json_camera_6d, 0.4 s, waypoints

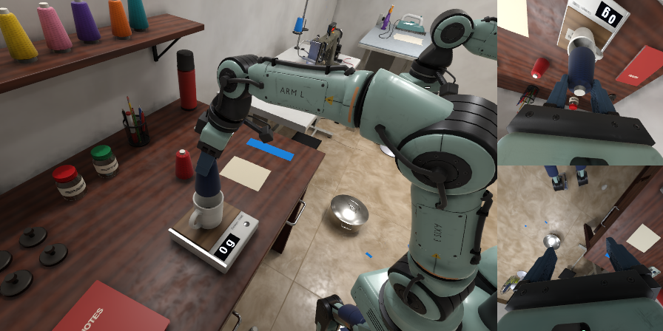R 395 -119 674, -9 73 68, -97 10 -24, 94. L -94 -8 575, -37 62 69, -27 64 -72, 43. Camera 662, 9 -73 -68
{"right": {"position": [0.395, -0.119, 0.674], "rotation": [0.241, 0.679, -0.694, -0.966, 0.099, -0.239], "gripper": 0.094}, "left": {"position": [-0.094, -0.008, 0.575], "rotation": [0.887, 0.456, 0.068, -0.273, 0.638, -0.720], "gripper": 0.043}}

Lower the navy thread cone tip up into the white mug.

{"right": {"position": [0.395, -0.119, 0.674], "rotation": [0.241, 0.679, -0.694, -0.966, 0.099, -0.239], "gripper": 0.094}, "left": {"position": [-0.092, 0.001, 0.585], "rotation": [0.887, 0.456, 0.068, -0.273, 0.639, -0.719], "gripper": 0.038}}
